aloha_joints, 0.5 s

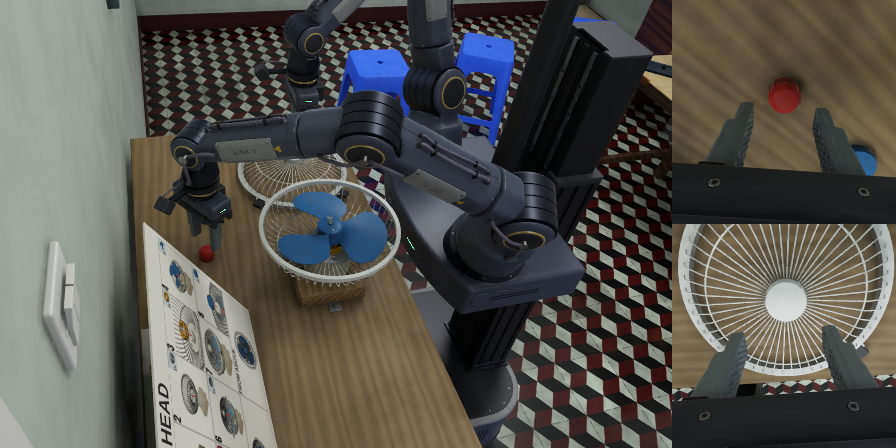R joints -18 10 -18 121 -22 51 14, 357 -233 932, 1 1 -100, 1 -100 -1, 59. L joints -20 65 5 56 -25 68 69, 595 -6 859, 0 1 -100, 58 -81 0, 47. Torso joints 480. Base. Camera 623 794 1678, -25 -67 -70, -96 27 9
[-0.344, 1.143, 0.081, 0.981, -0.438, 1.189, 1.205, 0.42, -0.323, 0.182, -0.310, 2.113, -0.378, 0.888, 0.253, 0.54, 0.480, 0.000, 0.000, 0.000]

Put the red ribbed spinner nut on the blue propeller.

[-0.323, 1.209, 0.068, 0.978, -0.446, 1.120, 1.194, 0.37, -0.322, 0.182, -0.310, 2.113, -0.378, 0.888, 0.253, 0.54, 0.480, 0.000, 0.000, 0.000]
